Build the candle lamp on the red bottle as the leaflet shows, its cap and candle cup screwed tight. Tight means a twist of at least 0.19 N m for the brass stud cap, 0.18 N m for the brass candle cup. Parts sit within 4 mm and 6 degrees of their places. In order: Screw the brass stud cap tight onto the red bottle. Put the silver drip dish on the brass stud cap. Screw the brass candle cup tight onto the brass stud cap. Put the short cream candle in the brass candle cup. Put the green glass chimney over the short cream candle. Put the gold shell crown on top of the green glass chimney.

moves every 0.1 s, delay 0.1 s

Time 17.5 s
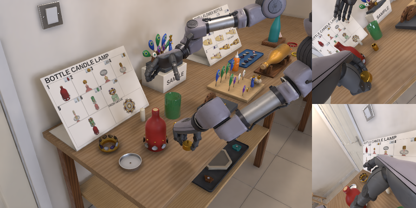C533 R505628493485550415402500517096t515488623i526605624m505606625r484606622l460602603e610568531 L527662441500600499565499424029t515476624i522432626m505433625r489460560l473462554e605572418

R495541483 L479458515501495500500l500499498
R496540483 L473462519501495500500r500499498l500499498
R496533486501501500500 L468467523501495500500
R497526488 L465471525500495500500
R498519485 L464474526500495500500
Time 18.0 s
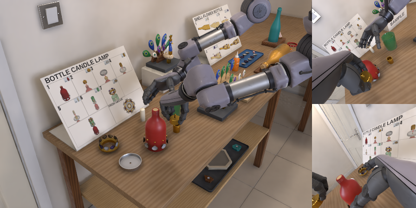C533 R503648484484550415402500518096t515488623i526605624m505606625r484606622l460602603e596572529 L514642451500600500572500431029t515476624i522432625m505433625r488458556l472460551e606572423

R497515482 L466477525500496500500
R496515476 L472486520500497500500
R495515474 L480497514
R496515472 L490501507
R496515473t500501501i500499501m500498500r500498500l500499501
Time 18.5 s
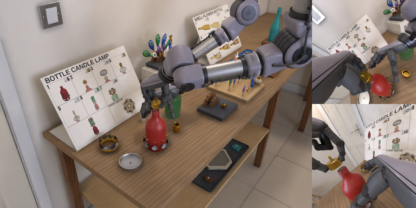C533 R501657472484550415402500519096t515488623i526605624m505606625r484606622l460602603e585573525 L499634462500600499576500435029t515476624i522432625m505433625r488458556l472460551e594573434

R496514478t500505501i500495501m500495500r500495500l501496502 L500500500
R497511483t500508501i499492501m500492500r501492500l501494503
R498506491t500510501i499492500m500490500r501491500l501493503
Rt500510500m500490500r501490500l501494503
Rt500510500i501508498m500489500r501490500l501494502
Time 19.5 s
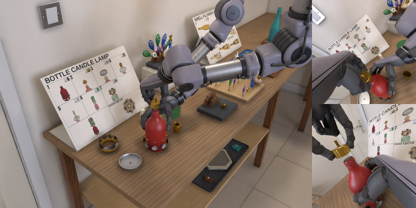C533 R499662463484550415402500518075t515505625i525594627m505594626r485592622l463592608e569572523 L499634462500600499576500435029t515476624i522432625m505433625r488458556l472460551e593573434

Rt501530497i499486500m500488499l500498501
Rr500495500 L499502501
Rr500495500 L499504501501500500500
Ri499488501 L499504501
R499500500 L499504500
L500504500
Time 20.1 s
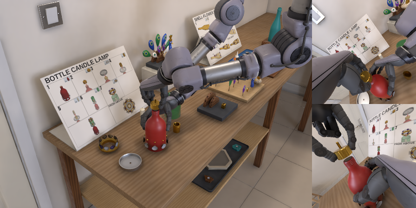C533 R499662463484550415402500518074t515504625i525593626m505593625r485590622l463590609e569572523 L499636462500600500576500435029t515476624i522432625m505433625r488458556l472460551e593573434

L500504500
L500504500
L499504500
L499505500
L500505500
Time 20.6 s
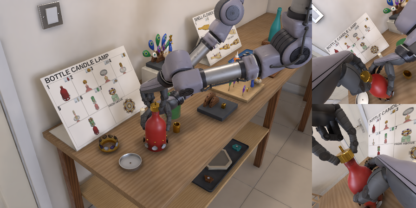C533 R499662463484550415402500518074t515504625i525593627m505593625r485590622l463590609e569572523 L499638462500600500576500435029t515476624i522432625m505433625r488458556l472460551e592573434

L500504500
L500504500
hold
R499500500500500500500 L500499500
Lt502483496r500499499l500499499
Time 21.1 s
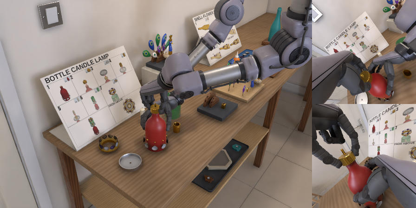C533 R499662463484550415402500518074t515504625i525593626m505593625r485590622l463590609e569572523 L499640462500600500576501435029t515476624i522432625m505433625r488458556l472460551e592573434

hold
hold
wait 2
L500500500500523500500
L500501500500546500500t502485496m500506498
L499501499500555500500t502486497i499508498m500505499
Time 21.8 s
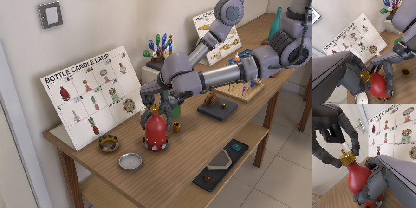C533 R499662463484550415402500518074t515505625i525593627m505593625r485590621l463590609e569572523 L499640462500600500567500426029t515476624i522432625m505433625r488457555l472459550e589574432

R500500500 L500500500500556500500t502487497
L499500500500556499500t501487497
L499501500500557499500i499507498
L499500500500557499500
L500500500500553499500t500491498i500505499m500503499
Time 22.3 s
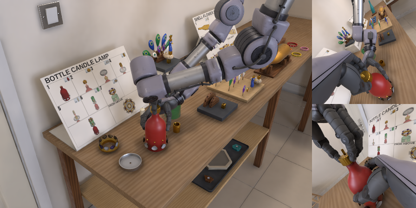C533 R499662463484550415402500518074t515504625i525593627m505593625r485590621l463590609e569572523 L499640462499600500470500404029t517476624i522432625m505433625r488457555l472459550e562570429

L500500500500532499500t500497500i500502500m500501500
L500500500500506500500t500501500i500500501m500499500
L500501500500477500500i500499500
L500501500500456500500t499500500m500499500
L501501499500447499500t500501500i500499499m500499500
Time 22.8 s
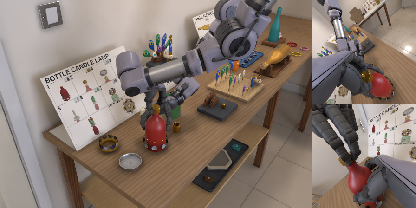C533 R499662463484550415402500518074t516504625i525593627m505593625r485590621l463590609e569572523 L498640462500600500440500420032t517478624i522430626m505432625r488457555l472459550e553567430

L501500500500446500500t500503500i500497500m500497500
L500500501500445500500t500505500i501495500m500493500r500501503l500501502
L501500501500445500500t499497500i500502500m500502500r500503511l501503509
L500500500500445501500t499494500i499505500m500505500
L500500500500449501500
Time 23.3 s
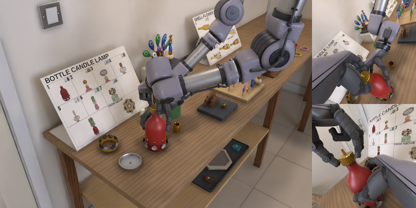C533 R499662463484550415402500518074t515505625i525593627m505593625r485590621l463590609e569572523 L499640462501600500536500407039t516481625i523427625m505427625r488459560l473461554e580573429

L500499501500469501500t499498500i500501500m500501500
L500499500499495501500t501490498i500504499m500505498r500500499l500500499
L500500500499523501500t502482495i499508498m500509496r500500497l500500497
L500500499500544501500t502481495m500510496
L499500499500553500500i499509498m500510497r500500497l500500498
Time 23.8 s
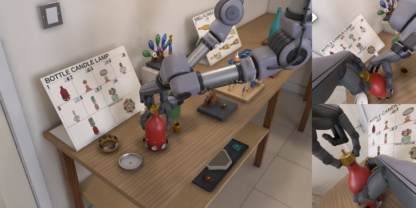C533 R499662463484550415402500518074t515505625i525593627m505593625r485590621l463590609e569572523 L499640462500600500564500423029t515475624i522432625m505431625r489460565l473462558e588574432

L499500500500556500500t501484496i499508498r500500497l500500498
L499500500501556500500m500509497r500500497l500500498
L499500500501555499500t500485496i499507498m500508497r500500497l500500498
L499500500500555499500t500486497i500506499m500507498r500499497l500499498
L499499500500551500500t500490498i500504499m500505498r500500498
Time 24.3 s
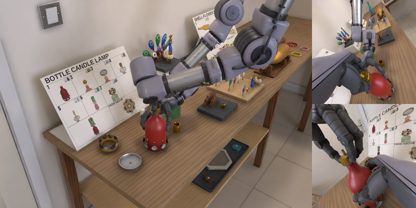C533 R499662463484550415402500518074t515505625i525593627m505593625r485590621l463590609e569572523 L499640462499600500469500405028t516475624i522432625m505432625r489460560l473462554e562570428

L499499501500530499500t500496500i500502500m500502500r500500501l500500501
L499499501499506499500t500501500i500500499m500500499
L500500500499477500500i500499500m500499500r500500502
L500501501500456500500
L501501500500447500500t500500499i500499500m500499500
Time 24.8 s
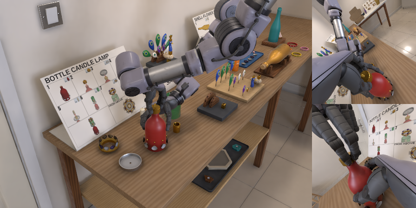C533 R499662463484550415402500518074t515504625i525593627m505593625r485590622l463590609e569572523 L498640462500600500440500420032t516477625i523430625m505431625r489460560l473462555e553567430

L501500500500444500500t500502500i500498500m500497500
L501500501500445500500t500505500i501494500m500494500r500500502l500500501
L501500501500444500500t499499500i500501500m500502500r500500506l500500505
L501501501500445501500t499494500i500505500m500505500
L501500501500448501500t499494500l500500503
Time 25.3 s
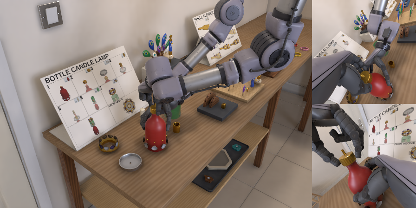C533 R499662463484550415402500518074t515505625i525593627m505593625r485590621l463590609e569572523 L499640462501600500535499406039t516480624i523426625m505427625r489460563l473462556e580573429

L500499501500469501500t500499500i500501500m500501500
Rt500530497i500487501 L500500500500494501500t501491498i500504499m500506498r500500499l500500499
Ri500487501 L500500499500523501500t503481495i499508498m500510496r500500497l500500497
Ri500487501 L500500499500544501500t503478494i499510498m500511496
Ri500487501 L499500499500554500500t502481495i499508498r500500497l500500498
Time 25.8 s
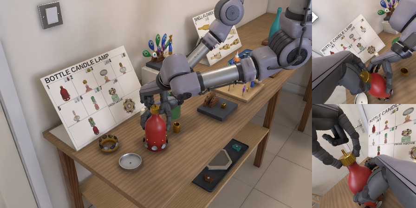C533 R499662463484550415402500518074t515505625i525593627m505593625r485590621l463590609e569572523 L499640462500600500564500423029t515475624i522432625m505431625r489460565l473462558e589574432

Ri500487501 L499500500500554500500t500482495i499509497r500500497l500500498
Ri500487501 L499500500500555500500t500483496i499508498r500500497l500500498
Ri500487501 L499500500500555499500t500484496i499507498m500509497r500500497l500500498
Ri500487501 L499500500500554499500r500499497l500499498
Ri500487501r500495501 L499500501500551499500t500488497i500505499m500506498r500500498
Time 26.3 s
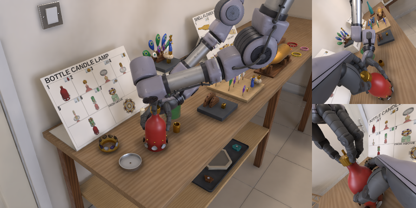C533 R499662463484550415402500518074t515505625i525593627m505593625r485590621l463590609e569572523 L499641462499600500469500405028t516475624i522432625m505432625r489460560l473462554e562570428

Ri500487501r500495501 L499499501500532499500t500496499i500502499m500502499r500500501l500500501
Ri500487501r500495500 L499499501500506499500t500501500i500499500m500499500
Ri500487501r500496500 L501501500500477500500r500500502
Ri500487501r500496500 L500500501500456500500i500499500m500499500
Ri500487501r500495500 L502501500500446500500t500501500m500499500
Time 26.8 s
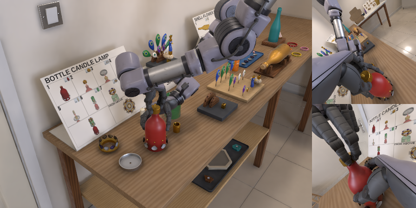C533 R499662463484550415402500518074t515504625i525593627m505593625r485590622l463590609e569572523 L498640462500600500440500420032t516477624i523430625m505430625r489459560l473462555e553566430

Ri500487501r500495500 L501501500500445500500t501502500i500498500m500497500
Ri500487501r500495500 L502501501500445500500t500504500i500495500m500495500r500500502l500501501
Ri500487501r500495500 L500500501500444500500t499498500i500500501m500502500r500501506l500501505
Ri500487501r500495500 L501500501500444500500t499494500i500504500m500505500
Ri500487501r500495500 L501500500500449501500r500500503
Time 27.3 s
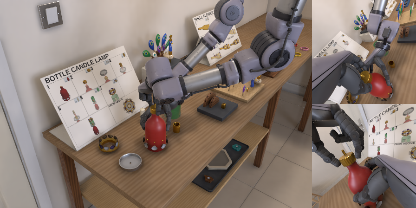C533 R499662463484550415402500518074t515505625i525593627m505593625r485590622l463590609e569572523 L499641462501600500536500407038t516480624i523427625m505427625r489460563l473463557e580573429

Ri500487501r500495500 L501499501500469501500t500496499m500501499
Rt501529497i500487501r500495500 L500500500500494501500t501487497i500506499m500506498r500499498l500499498
Ri500487501r500495500 L499500500499522501500t502478493i499510497m500512495r500500497l500500497
Ri500487501r500495500 L499500499499544501500t502479494r500500497
Ri500487501r500495501 L499500499500554500500i499510497m500511496r500500497l500500498
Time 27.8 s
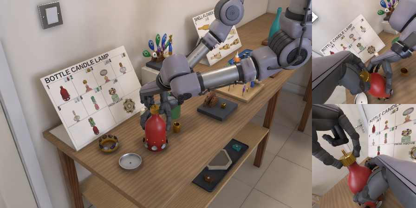C533 R499662463484550415402500518074t515505625i525593627m505593625r485590622l463590609e569572523 L499641462500600500564500424028t515475624i522432625m505431625r489460564l473462558e589574432

Ri500487501r500495501 L499500500501554500500i499509498r500500497l500500498
Ri500487501r500495500 L498500500501555500500t501481495m500510497r500500497l500500498
Ri500487501r499496500 L498500500500556500500i499508498r500500497l500500498
Ri500487501r500495500 L499500500500554499500t500482495m500509497r500499497l500499498
Ri500487501r500495500 L499500501500552499500t500487497i500506499m500507498
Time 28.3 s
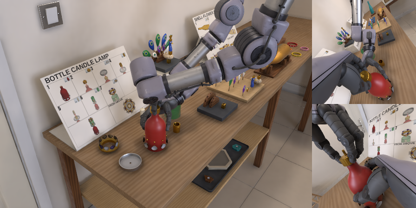C533 R499662463484550415402500518074t515505625i525593627m505593625r485590622l463590609e569572523 L499641462499600500470500405028t516475624i522432625m505431625r489460559l473463554e562570428

Ri500487501r500495500 L499499501500532499500t500495499i500502499m500502499r500500501l500500501
Ri500487501r500495500 L500499501500505499500t500501500i500499500m500499500r500501502
Ri500487501r500495500 L501500500500477499500
Ri500487501r500495500 L500500501500456500500i500499500m500499500
Ri500487501r500495500 L501501500500447500500t499500500m500499500
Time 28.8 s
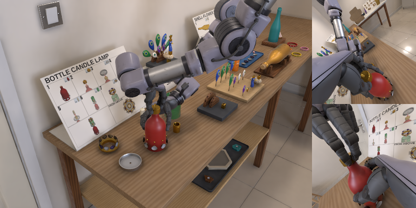C533 R499662463484550415402500518074t515505625i525593627m505593625r485590622l463590609e569572523 L498640462500600500440500420032t516477624i523430625m505430625r489460559l473462555e553566430

Ri500487501r500495500 L501501500500445500500t500502500i500498500m500497500
Ri500487501r500495500 L502501501500445500500t500505500i500495500m500496500r500500502l500500501
Ri500487501r500495500 L502500501500445500500t499498500i500500501m500502500r500500507l500500505
Ri500487501r500495501 L501500501500445501500t499495500i500504500m500504500r500500506
Ri500487501r500495501 L500500501500448501500l500500503
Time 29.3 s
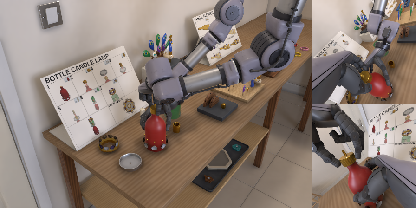C533 R499662463484550415402500518074t515505625i525593627m505593625r485590622l463590609e569572523 L499641462501600500536500407038t515480624i523427625m505427625r489460562l473462557e580573429

Ri500487501r499495500 L500500501500468501500t500499500i500501500m500499500
Ri500487501r499496500 L500500500t502489498i500505499m500504499r500500499l500500499
Ri500487501r499495500 L500500500499498501500t502480495i499509498m500509497r500500497l500500497
Ri500487501r499495500 Lt502479494i499510498m500510497
Ri500487501r499495500 Lt501486496i500506498m500507498r500500497l500500498
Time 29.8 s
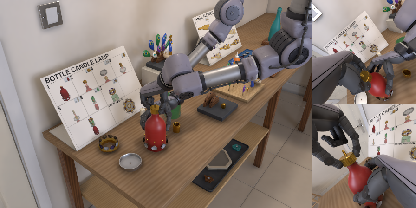C533 R499662463484550415402500518074t515505625i525593627m505593625r485591622l463590609e569572523 L499641462500600500576500435029t515475624i522431625m505430625r489460565l473462558e592573434

Ri500487501r499495500 L500499500500503500500t501488497i500505499m500505498r500500497l500500498
Ri500487501r499495500 L500500500500518500500t501489498l500500498
Ri500487501r499495500 L499500499500535500500i500505499r500500497l500500498
Ri500487501r499495500 L499500499500543500500t501489498m500505499l500499498
Ri500487501r499495500 L499500499500545500500t501488497r500499497l500499498
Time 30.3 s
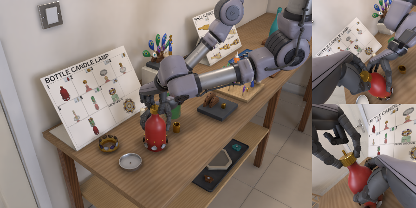C533 R499662463484550415402500518074t515505625i525593627m505593625r485590622l463590609e569572523 L499641462500600500556500417029t515475624i522432625m505431625r489460560l473462555e586574431

Ri500487501r499495500 L499500499500545500500t500487496l500499498
Ri500487501r499495501 L499500499500545499500t500485496i500506499m500506498r500499498l500499498
Ri500487501r499495501 L499500500500546499500t500486496r500499499
Rt502529497i500487501r499495500 L499500500500546499500t500486496r500499499l500499499
Ri500487501r499496500 L499500500500545499500r500499499
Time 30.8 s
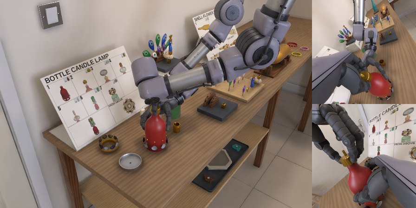C533 R499662463484550415402500518074t515505625i525593627m505593625r485591622l463590609e569572523 L499641462499600500476500403029t515475624i522431625m505431625r488458557l472461551e564570428

Ri500487501r499495500 L498500500500542499500t500489498i500505499m500505499
Ri500487501r499495500 L499499501500525500500t500496500i500502500m500502500
Ri500487501r499495500 L500499501500503500500t500501500i500499500m500500499r500501501
Ri500487501r499495500 L501501500499477499500m500499500
Ri500487501r499495500 L500501500499456500500t499500500i500499500m500499500
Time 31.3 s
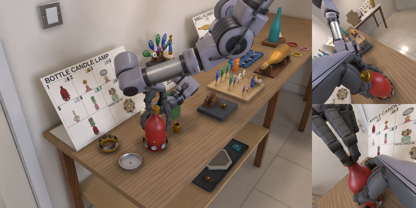C533 R499662463484550415402500518074t515505625i525593627m505593625r485590622l463590609e569572523 L498641462500600501430500428031t516476625i522431626m505430625r488458556l472460551e550565431

Rt501529497i501487501r499495500 L502501500500446500500t500501500m500498500
Ri501487501r499495500 L502500500500444500500t500503500i500498500m500497500
Ri501487501r499495501 L501500501500445500500t501505500i500496500m500496500r500501503l500501503
Ri501487501r499495501 L501501501500445501500t500498500i500503500m500502500r500501509l501502509
Ri501487501r499495500 L502501501500444501500t500494500i499506500m500505500
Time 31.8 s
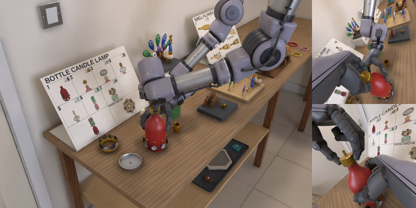C533 R499662463484550415402499518074t515505625i525593627m505593625r485590622l463590609e569572523 L498641462501600500515500401038t515479624i523427626m505426625r488459557l472460552e574573428

Ri501487501r499496500 L501500501500449501500
Ri501487501r499495500 L500500501500470501500t500499500i500502500m500501500r500500502
Ri501487501r499495500 L500500500500495501500t501490498i500505499m500503499r500500499l500500499
Ri501487501r499495500 L500500499499523501500t502482495i499509497m500507497r500500497l500500497
Ri501487501r499495500 L500501499500544500500t502480494i499510497m500508497
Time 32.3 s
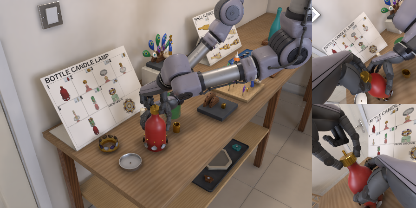C533 R499662463484550415402500518074t515505625i525593627m505594625r485591622l463590609e569572523 L499641463500600501573500431031t515476625i522432626m505430625r489460566l473462560e591574433

Ri501487501r499495500 L499500499500553500500t501482495m500508497r500500497l500500498
Ri501487501r499495500 L499500499500555500500m500507498r500500497l500500498
Ri501487501r499495500 L499500500500556500500t501483496l500500498
Ri501487501r499495501 L498500500500556500500r500500497l500500498
Ri501487501r499495501 L499500500500555499500
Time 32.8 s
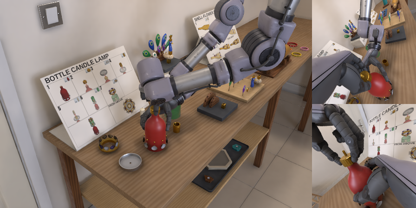C533 R499662463484550415402500518074t515505625i525593627m505594625r485591622l463590609e569572523 L499641462499600500489500401028t516475624i522433625m505431624r489460561l473462556e567571428

Ri501487501r499495500 L499500500500552499500t500488497i499507499m500505499l500500499
Ri501487501r499495500 L499499501500531499500t500496500i500502500m500502500r500500501
Ri501487501r499495500 L500500501500507499500t500501500i500500499m500499500l500500501
Ri501487501r499495500 L500501500500478499500i500500499
Ri501486501r499495500 L500500500500456500500t499500500i500499500r500500501
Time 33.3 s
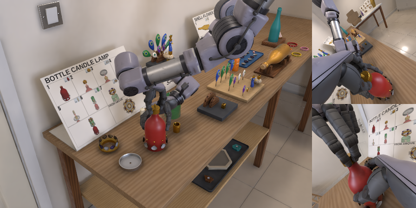C533 R499662463484550415402500518074t515505625i525593627m505594625r485591622l463590609e569572523 L498641462500600500431500428030t517476625i522432625m505431625r489460559l473462554e550565431

Ri501487501r499495500 L502500500500446500500t499500500m500499500
Ri501487501r499495500 L501500501500445500500t500503500i500498500m500497500
Ri501487501r499495500 L501501501500445500500t500505500i501494500m500495500r500500502l500500501
Ri501487501r499495500 L501501501500445500500t499497500i500502500m500501501r500500506l500500504
Ri501487501r499495501 L502501500500445501500t499494500i500505500m500504501
